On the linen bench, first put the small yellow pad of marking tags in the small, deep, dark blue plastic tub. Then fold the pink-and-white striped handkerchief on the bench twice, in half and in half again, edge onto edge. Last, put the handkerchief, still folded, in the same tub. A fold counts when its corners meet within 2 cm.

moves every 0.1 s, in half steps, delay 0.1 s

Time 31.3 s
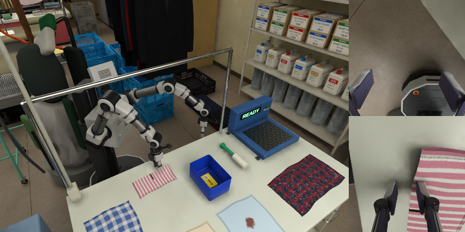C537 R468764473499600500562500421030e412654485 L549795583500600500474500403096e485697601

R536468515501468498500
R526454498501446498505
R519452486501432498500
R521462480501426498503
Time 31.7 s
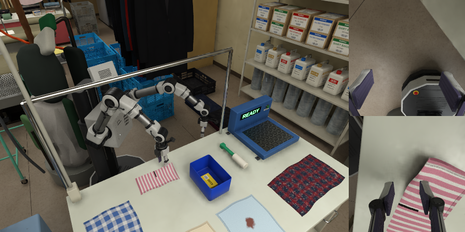C537 R475757475500600500580500440040e415654492 L549795583500600500474500403096e485697601

R527478475501424498500
R527494470500424500503
R527500467500424500500
R527502467500422500503
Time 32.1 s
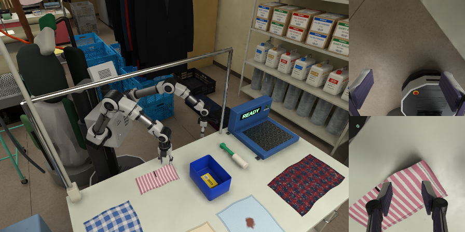C537 R480753470500600500599500487046e416655488 L549795583500600500474500403096e485697601

R528500466498422499500
R528500466498424499503
R526500469498430499500
R522502474500438500500
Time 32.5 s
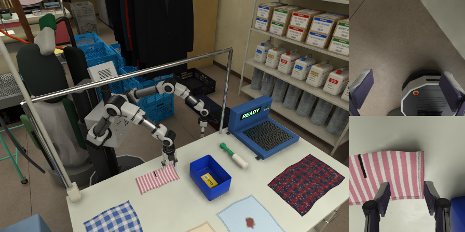C537 R486754463499600500592500539052e420659482 L549795583500600500474500403096e485697601

R513500485499460497500
hold
R497498501498498499500
hold
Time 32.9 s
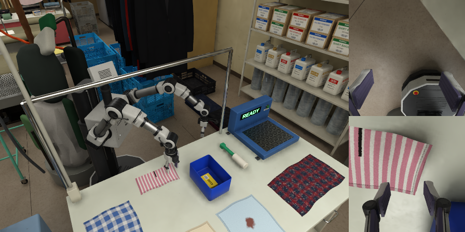C537 R489754460500600500580500560052e421661479 L549795583500600500474500403096e485697601

hold
R508508498499510502500
R515516496497522505503
R522524493496528507500
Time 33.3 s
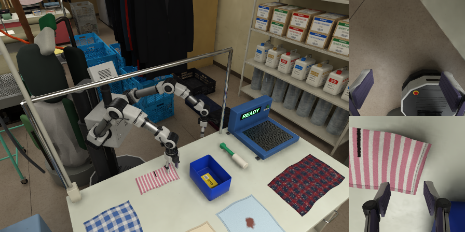C537 R490755460499600500583501556052e422662479 L549795583500600500474500403096e485697601

R522528493496528507500
R515530496497520505500
R507530500499512502500
R500530500
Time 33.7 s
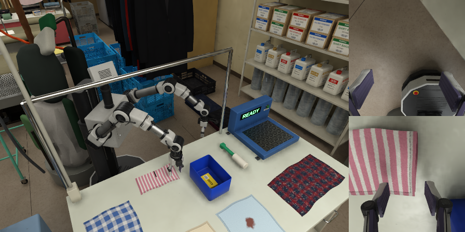C537 R494761459494600498591507542055e429667479 L549795583500600500474500403096e485697601

R497528501500500500492
R494518498
R494504498498500499490
R489500498
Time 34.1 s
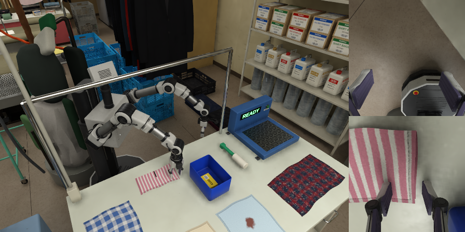C537 R493765459494600498591506541044e432669479 L549795583500600500474500403096e485697601

R489502498500500500495
R491500496
R491500496501500503494
R491500496
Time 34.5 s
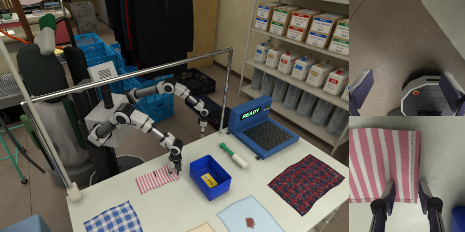C537 R492765458495600498591506541033e430669478 L549795583500600500474500403096e485697601

R492500497498500503494
R491500499
R491500499498500503500
hold
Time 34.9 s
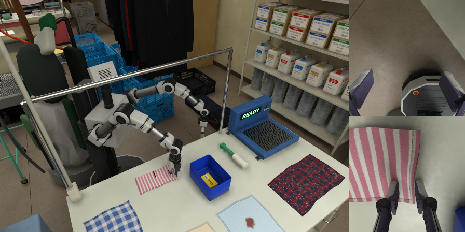C537 R491765457493600497591507541025e430668478 L549795583500600500474500403096e485697601

hold
hold
R493496500502500497516
R489494498504500493500
R489498498503500492500
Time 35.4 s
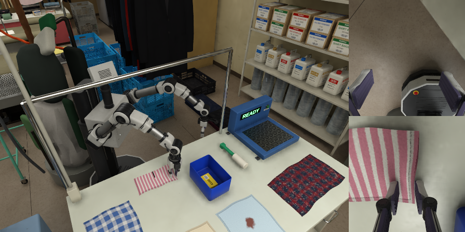C537 R490765457493600497591507541025e430668477 L549795583500600500474500403096e485697601

R494504498
R496504499501500498495
R496500499501500498490
R494500498500500500500
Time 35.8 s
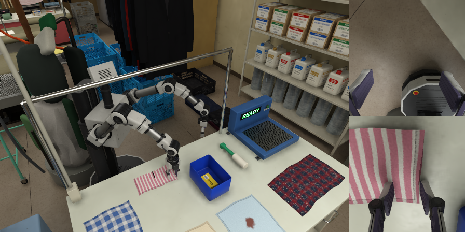C537 R489765457497600499591504541037e427667475 L549795583500600500474500403096e485697601

R491500499499500502492
R491500499
R491500499
hold
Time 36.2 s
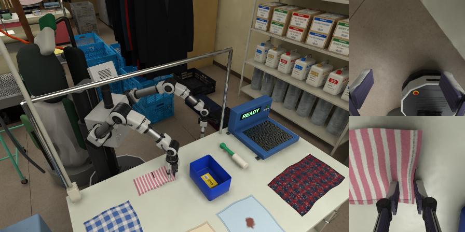C537 R488765456496600499591504541024e427666475 L549795583500600500474500403096e485697601

hold
hold
R498502499
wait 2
R497502501502500494500
R496498499507500483500
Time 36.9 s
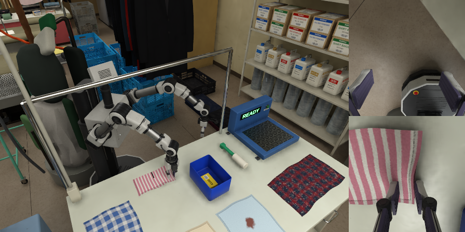C537 R488765456496600499591504541024e426666475 L549795583500600500474500403096e485697601

R494496498513500470500
R492494497517500463500
R492492497519500462500
R492492497519500462500
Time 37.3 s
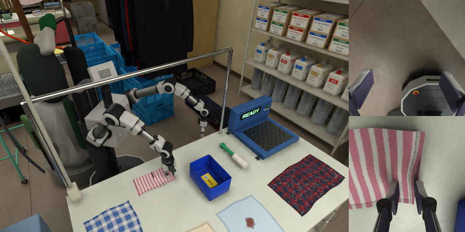C537 R487764456510599504591490541024e418663468 L549795583500600500474500403096e485697601

R491494496517500461500
R489494498518500459500
R489494498518500459500
R491494496519500462500
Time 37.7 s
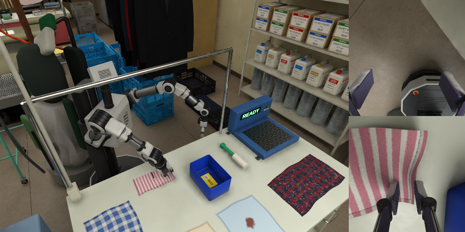C537 R486763455538591517583458537024e404663454 L549795583500600500474500403096e485697601

R489494495516500465500
R492496497511500476500
hold
hold
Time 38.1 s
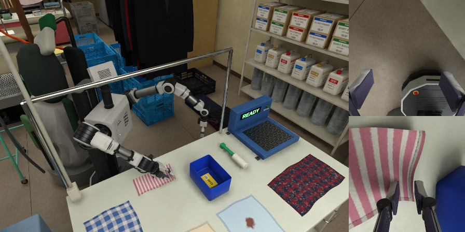C537 R484763454558577526571436531023e392670440 L549795583500600500474500403096e485697601

hold
R498480503496500509505
R494462506491500520515
R483460510485498529500
